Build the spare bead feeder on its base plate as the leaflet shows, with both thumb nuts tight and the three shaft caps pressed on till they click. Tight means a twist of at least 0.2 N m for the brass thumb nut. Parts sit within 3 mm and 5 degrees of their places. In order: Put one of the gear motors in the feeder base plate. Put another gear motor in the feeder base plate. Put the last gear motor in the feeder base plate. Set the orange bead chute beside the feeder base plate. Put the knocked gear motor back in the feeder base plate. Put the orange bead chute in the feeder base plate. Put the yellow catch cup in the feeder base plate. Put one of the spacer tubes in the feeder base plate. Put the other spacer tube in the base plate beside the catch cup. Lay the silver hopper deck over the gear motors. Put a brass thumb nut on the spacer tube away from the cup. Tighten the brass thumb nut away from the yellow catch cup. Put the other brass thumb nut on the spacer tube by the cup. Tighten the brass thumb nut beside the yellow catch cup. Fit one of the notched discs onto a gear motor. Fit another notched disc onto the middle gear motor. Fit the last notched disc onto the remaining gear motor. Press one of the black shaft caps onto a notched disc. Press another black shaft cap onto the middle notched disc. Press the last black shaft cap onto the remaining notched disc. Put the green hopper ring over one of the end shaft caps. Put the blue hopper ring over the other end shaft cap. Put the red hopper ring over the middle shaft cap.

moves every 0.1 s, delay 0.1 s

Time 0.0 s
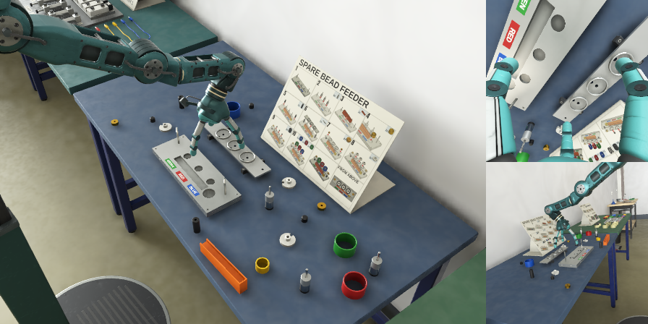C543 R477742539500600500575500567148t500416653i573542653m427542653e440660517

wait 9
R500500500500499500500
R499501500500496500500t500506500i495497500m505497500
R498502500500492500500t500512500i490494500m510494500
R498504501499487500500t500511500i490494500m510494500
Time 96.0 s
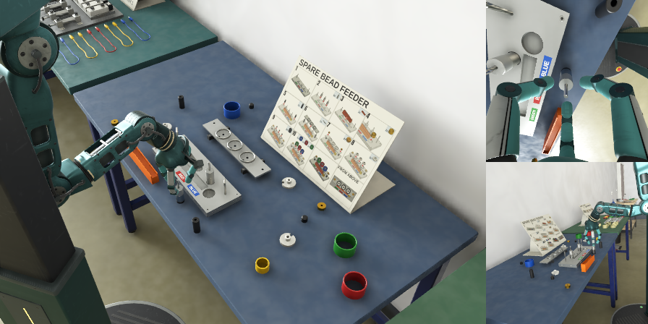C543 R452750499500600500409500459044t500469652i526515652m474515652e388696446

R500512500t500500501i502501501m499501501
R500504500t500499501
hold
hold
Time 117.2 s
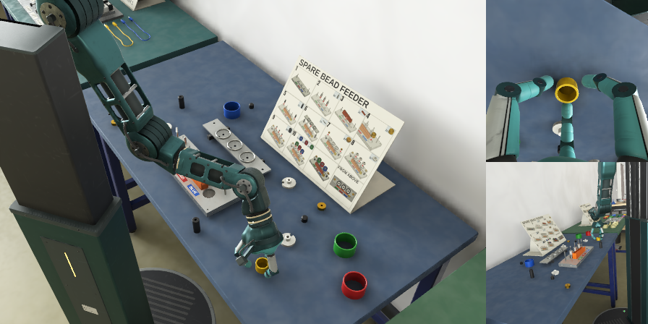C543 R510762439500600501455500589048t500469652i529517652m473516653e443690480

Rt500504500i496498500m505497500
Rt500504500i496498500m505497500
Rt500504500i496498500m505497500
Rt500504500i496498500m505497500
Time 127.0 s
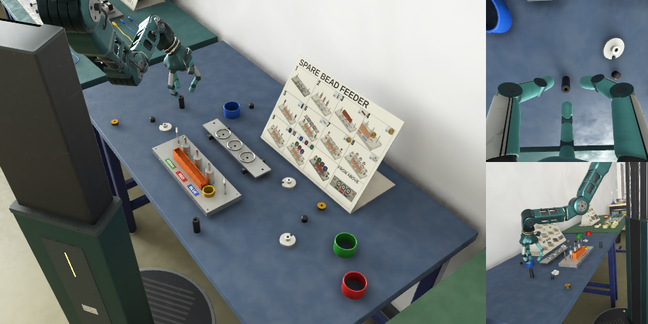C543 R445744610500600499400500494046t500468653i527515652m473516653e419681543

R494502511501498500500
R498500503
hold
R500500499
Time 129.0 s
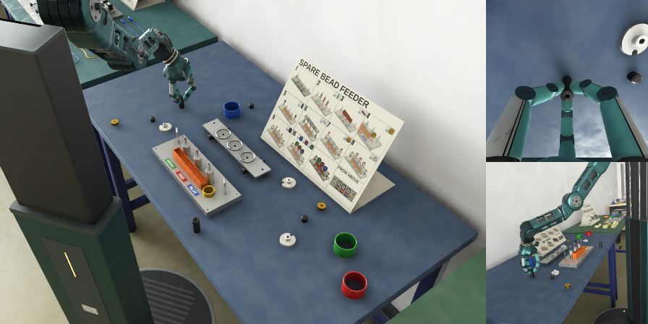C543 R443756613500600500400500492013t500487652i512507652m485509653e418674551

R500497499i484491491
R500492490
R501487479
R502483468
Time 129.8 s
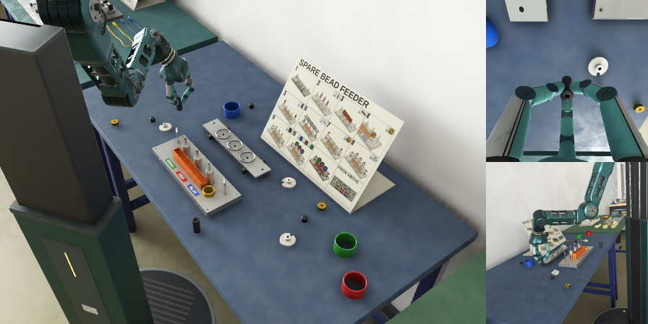C543 R443745594500600501400500492013t500487652i512507652m485509653e417689529

R503475455
R502476454
R502477454
R503481456
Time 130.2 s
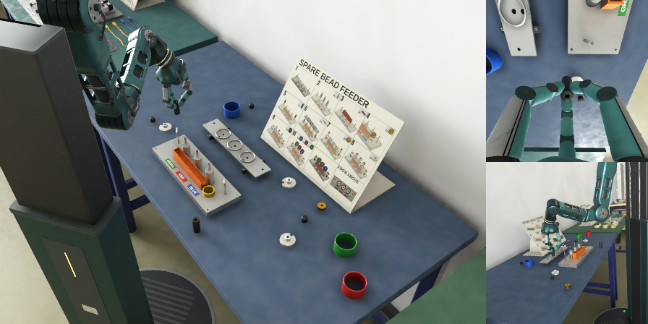C543 R444734575500600501400500491013t500487652i512507652m485509653e415695513

R503487459i484492491m518489489
R501498469
R501508481i484492491m518489489
R501509492i484492491m518489489
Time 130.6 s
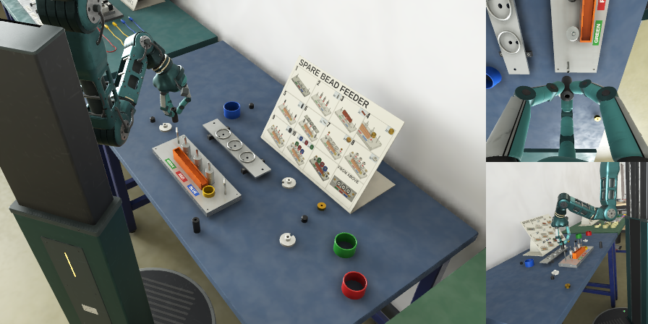C543 R445730559500600500400500492013t500487652i512507652m485509653e413697499

R500505498i484492491m518488489
Ri484493491m518488489
Ri484493491m518488489
Ri484493491m518488489
R501501500501500501500t499513494i484493491m518488489
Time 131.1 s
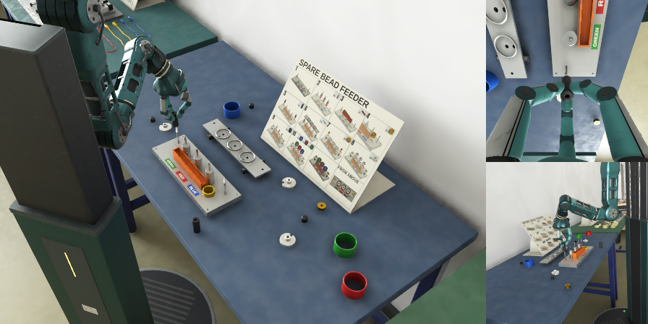C543 R445733558500600500400500492013t500487652i512507652m485509653e413697496

R503503499502500502500t499513494i484493491m518488489
R503505499501500502500t499513494i484493491m518488489
R501506500t499513494i484493491m518488489
R500508500t499513494i484493491m518488489
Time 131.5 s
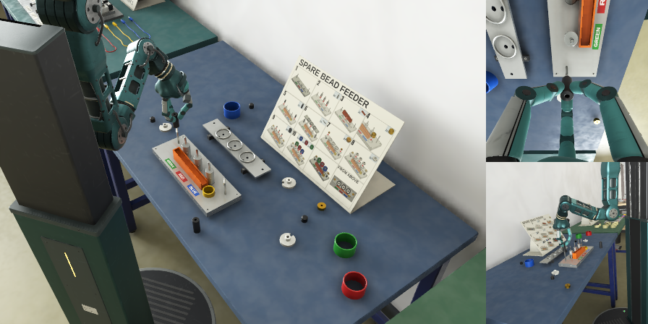C543 R446734558498600501400498492013t500487652i512507652m485509653e413697496

R500510500t499513494i484493491m518488489
R500516500t499513494i484493491m518488489
R500521500t499513493i484493491m518488489
R500525500t499513493i484493491m518488489
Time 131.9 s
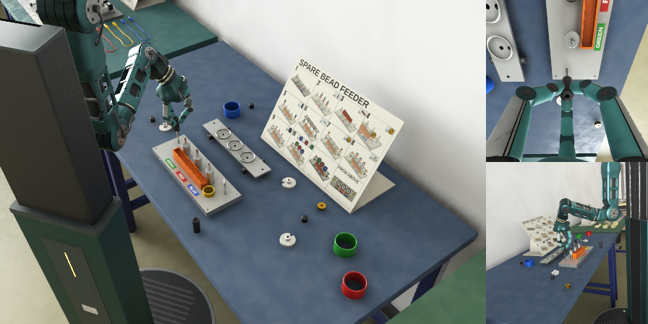C543 R446739558498600501400498491013t500487653i512507652m485509653e412697494

R500526500t499513493i484493491m518488489
R500521499t499513494i484493491m518488489
R500514499t499512494i484494491m518488489
R500509500t499512494i484494492m518488489
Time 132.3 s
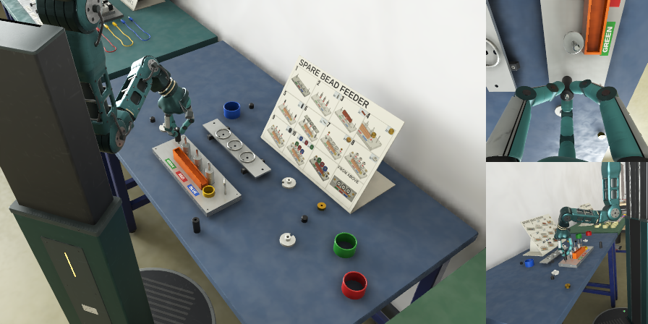C543 R446749558498600501400498491013t500487652i512507652m485509653e412697493

R500506500t499513493i484494491m518488488
R500503500t499513493i484494491m518488488
Rt499513494i484494492m518488489
Rt499512494i484494492m518488489
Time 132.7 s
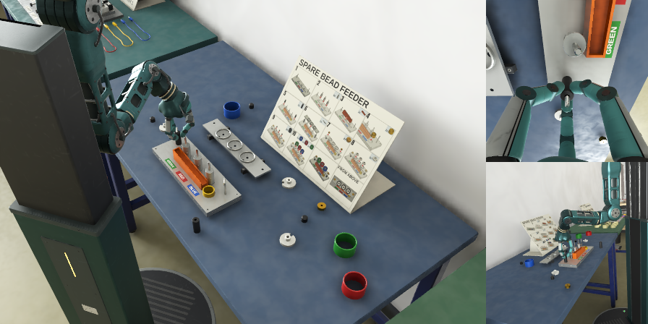C543 R446752558498600501400498491013t500487652i512507652m485509652e412697492

Rt499512494i484494492m518488489
Rt499511495i486495493m516489491
Rt500505498i494498497m507495497
R500500500t500499500i501500500m499500500
R500499500t500499500
Rt500498500i501501500m499501500
R500498500t500498500i502501500m499501500
R500496500t500495499i504502499m497502499
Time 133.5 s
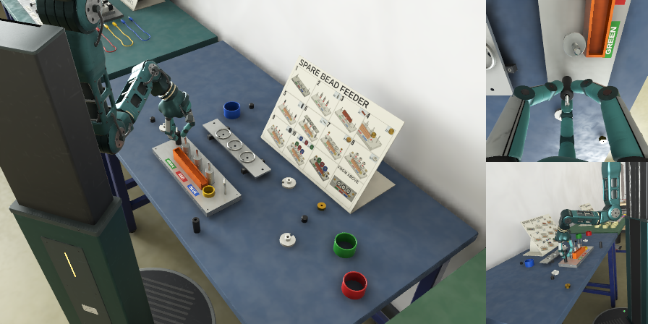C543 R446751558498600501400498492018t500484653i514508653m483510653e412697492

R500488500t500490499i509505499m492505499
R500478500t500486500i512507500m489507500
R502465498500502500500m492505500
R505457493500505500500m497502500
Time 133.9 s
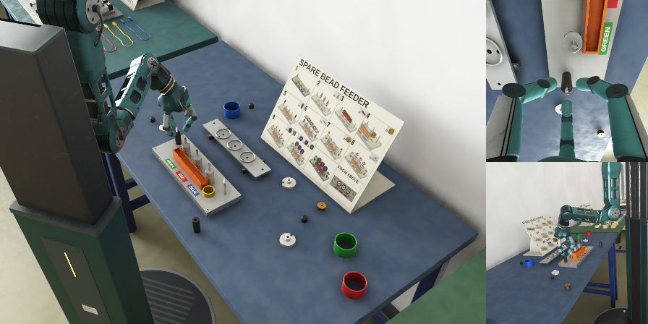C543 R446744558498600501400498492040t500472652i523513652m474515653e412697493

R512463481500507500500
R520477467499509500500
R525491457499511500500
R526500455499511500500
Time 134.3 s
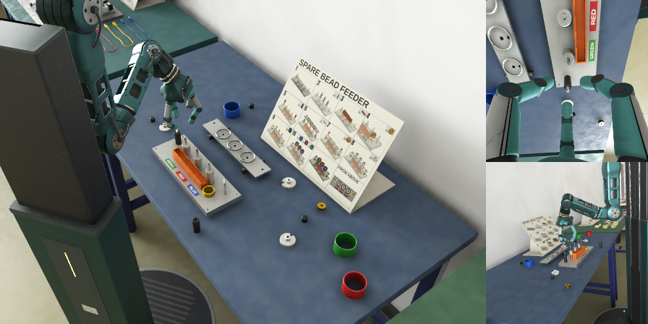C543 R452731548498600502400498504046t500468653i527515652m473516652e411697492

R524505454499510500500
R521507453499510499500
R519508451498511499500
R516508451499511499500
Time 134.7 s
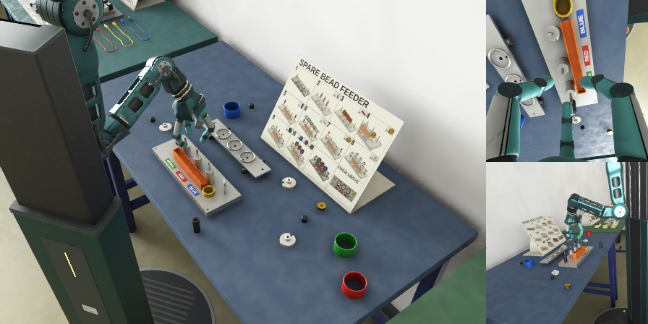C543 R462733527498600502402498519046t500468653i527515652m473516652e405696485

R513508450499511499500
R510508449499511499500
R506507448499510499500
R503507449498510499500
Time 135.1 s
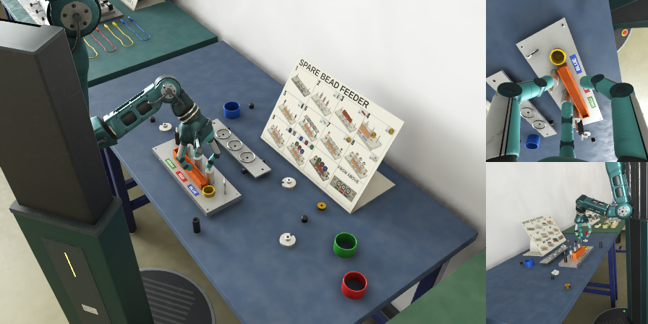C543 R467736506498600502406498535046t500468653i527515652m473516652e395695484

R501508449498511499500
R499509449499511499500
R497510452499510499500
R496511456499509499500
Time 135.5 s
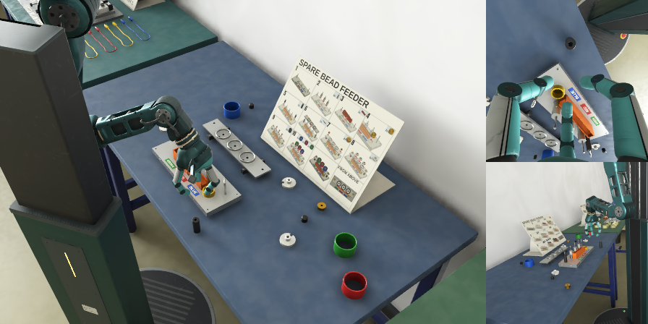C543 R467739484499600501413499550046t500468653i527515652m473516652e388694493

R497512467499507499500
R498512478499505499500
R499509489
R500504496499501500500
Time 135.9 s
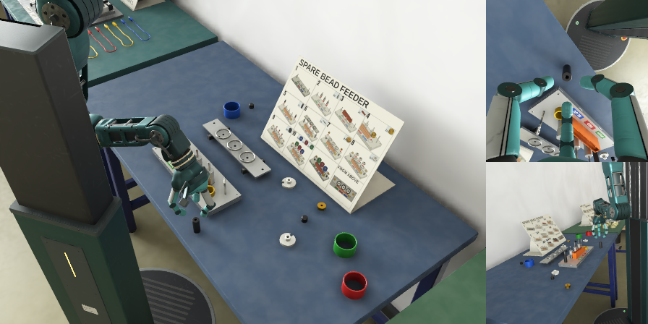C543 R466744471500600501418499557046t500468653i527515652m473516652e389694500

hold
hold
R500510501t500502500i499499500m501499500
R500520502t500506500i496498500m504497500
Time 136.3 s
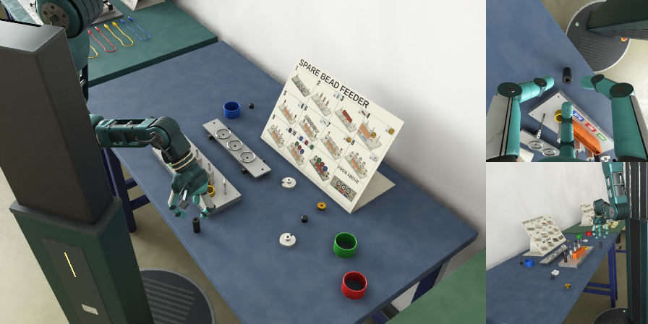C543 R466745471500600500418500558046t500468653i527515652m473516652e389694500

R500524501
R500523500t500506500i496498500m504497500
R500517500t500505500i496498500m504497500
R500509500t500505500i496498500m504497500
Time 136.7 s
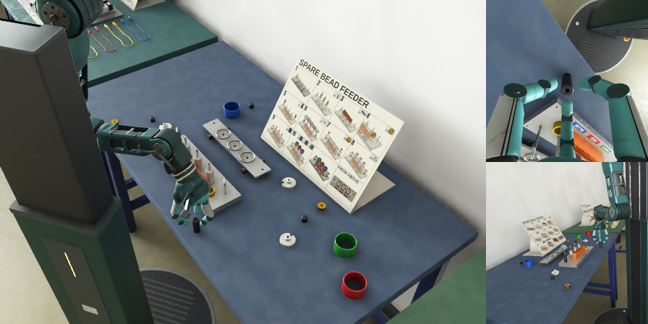C543 R466755471500600500418499558034t500476653i523513652m477513653e389694500

R500504500t500505500i496498500m504497500
Rt500505500i496498500m505497500
Rt500505500i496497500m505497500
Rt500505500i496497500m505497500
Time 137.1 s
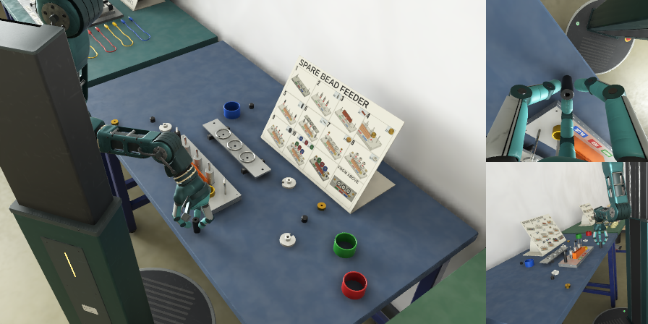C543 R466757471500600500418500558023t500482653i518510653m483510653e389694500

Rt500505500i496497500m505497500
Rt500506500i495497500m505497500
Rt500503498i496498498m504497498
Rt500508495i490494494m510494493
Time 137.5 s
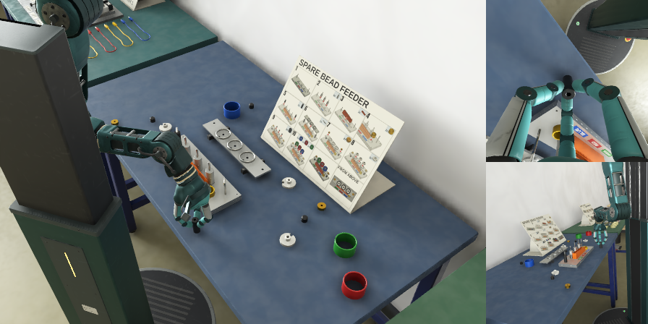C543 R466756471500600500418500558015t500486654i515509654m486508654e389694500

R500499500t500512492i484491489m516491489
R500496500t500513493i483490490m516491490
R500489500t500512494
R500483500
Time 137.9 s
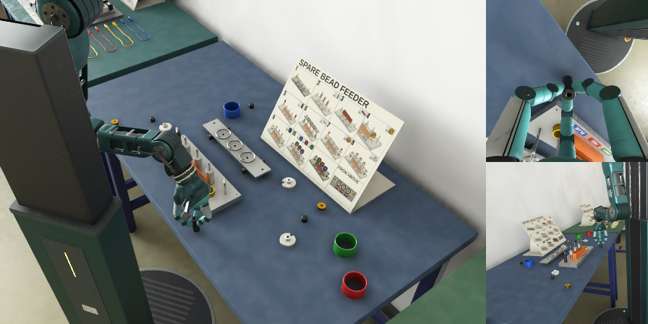C543 R466755471500600500418500558013t500487652i515508652m487507652e389694500

R500483500i484491491
R500486500
R500491500
hold
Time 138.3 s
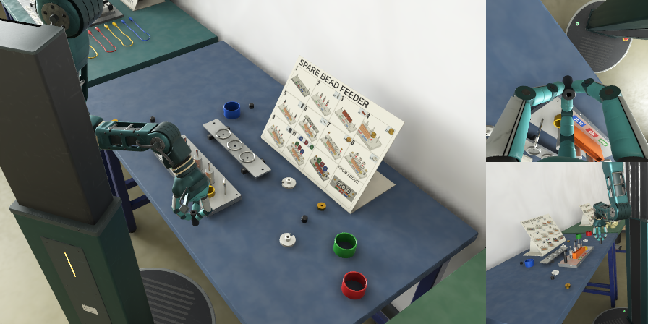C543 R466749471500600500418500558013t500487652i515508652m487507652e388693500

hold
hold
B496500500
B484500500
B469500501
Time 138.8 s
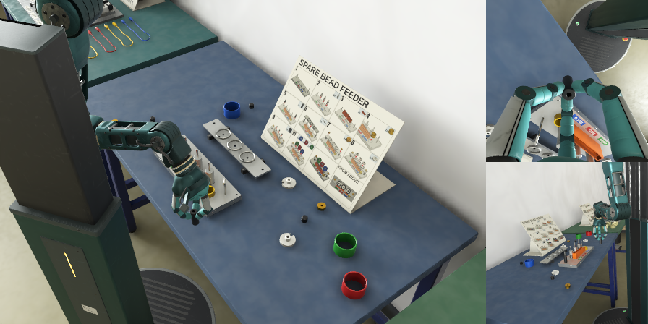C543 R466748471500600500418500558013t500487652i515508652m487507652e388693500

B456500501
B449500501
B448500501
B454500501
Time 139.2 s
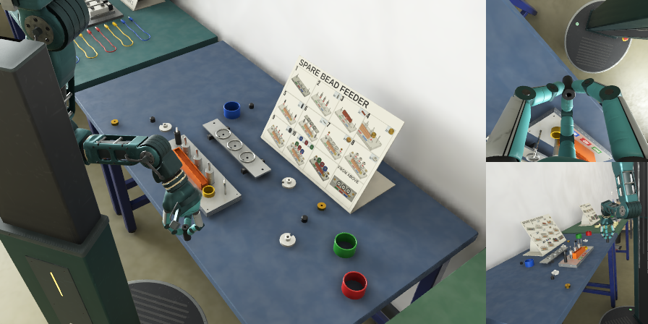C543 R461748455500600500418500558013t500487652i515508652m487507652e383693483

B467500501
B484500500
B496500496
B501500485
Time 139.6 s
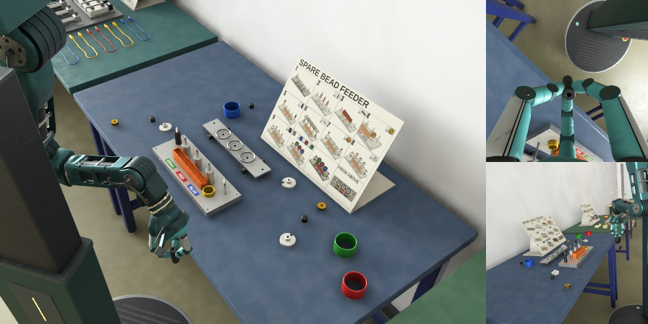C543 R456748440500600501418500557013t500487652i515508652m487507652e378693469

R501500502499500500500 B501500471
B500500457
R499500497i483490490m515492491 B500500446
B500500437
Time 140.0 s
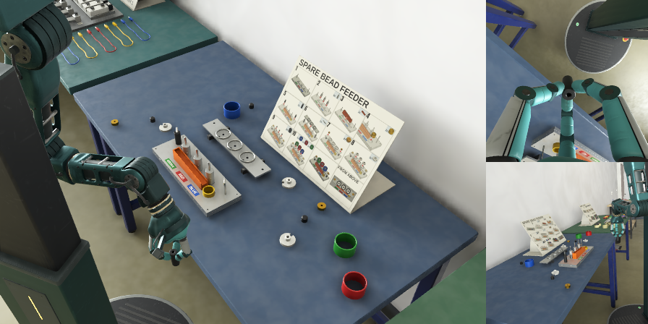C543 R456748437500600500423500563013t500487652i515508652m487507652e380693471

Rm515493491 B500500431
Rm515493491 B500500426
Rm515493491 B500500425
R500500499m515493491 B500500426
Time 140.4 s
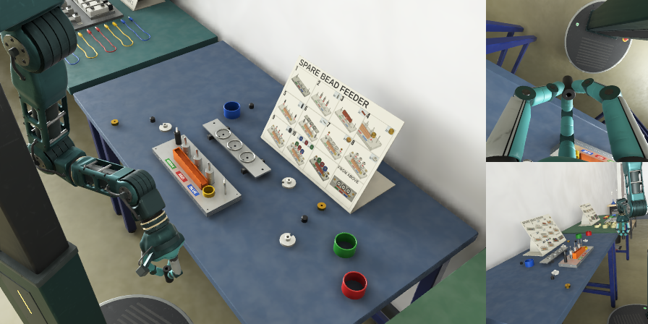C543 R453748424500600500437500578013t500487652i515508652m487507652e386693473

Rm515493492 B500500430
Rm515493492 B500500436
Rm515493492 B500500444
Rm515493492 B500500454
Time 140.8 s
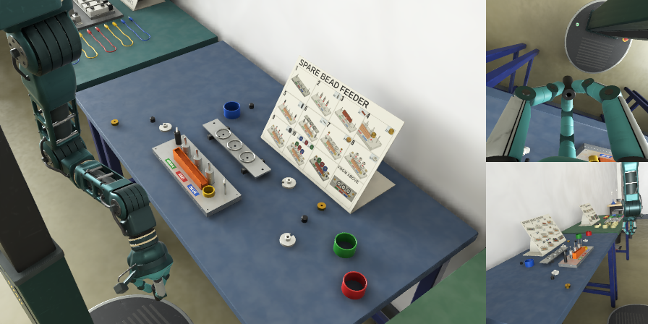C543 R447748412500600500455500589013t500487652i515508652m487507652e392693475

R500500501m515493492 B500500467
Rm515493492 B500500480
Rm515493492 B502500493
Rm515493492 B513500500
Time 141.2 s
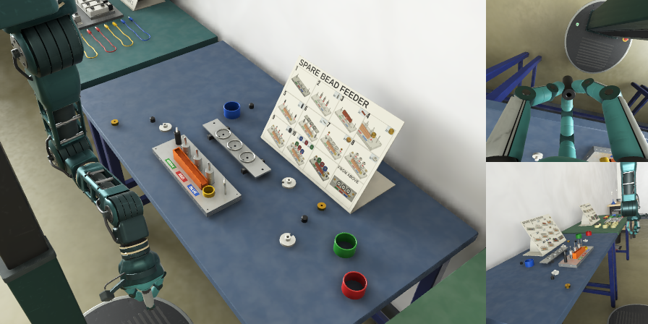C543 R444748407500600500465500594013t500487652i515508652m487507652e396693475

R501500501m515493492 B528500501
R503500503m515493492 B541500500
Rm515493492 B545500500
Rm516493492 B540500500
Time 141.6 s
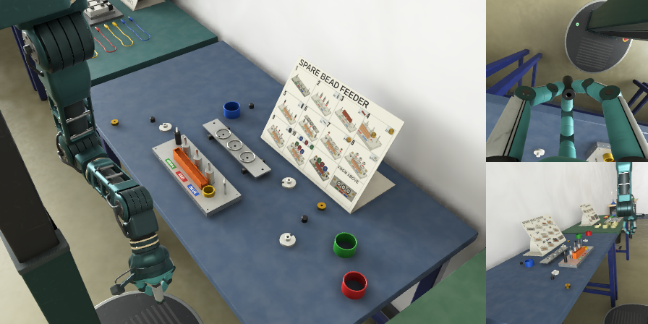C543 R451748413501600500465500594013t500487652i515508652m487507652e404693481

Rm516493492 B526500500
Rm516493492 B510500497
Rm516493492 B500500489
Rm516493492 B498500481
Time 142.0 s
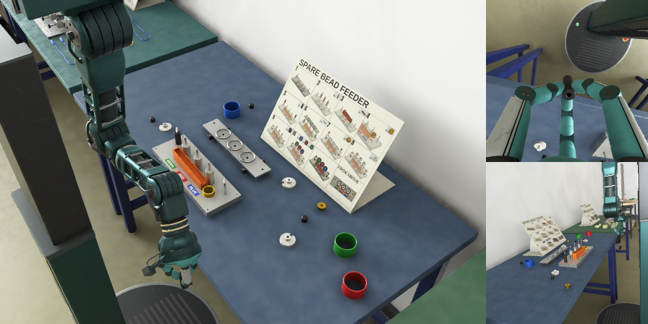C543 R463748421499600499465501594013t500487652i515508652m487507652e414693488

Rm516493491 B499500482
Rm516493491
Rm516493491
Rm516493491
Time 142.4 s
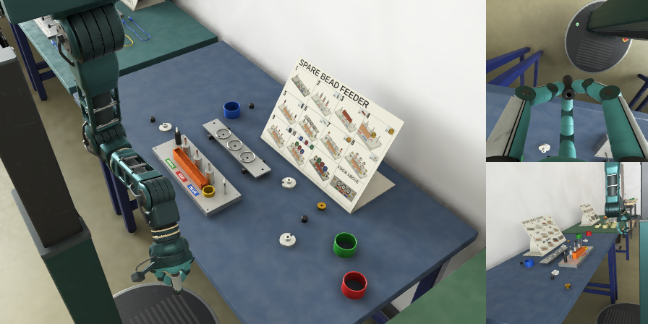C543 R459748418500600500469500595013t500487652i515508652m487507652e414693488

Rt501511495m516494491
Rm516494491
Rt501511494m516494491
Rt501511494m516494491
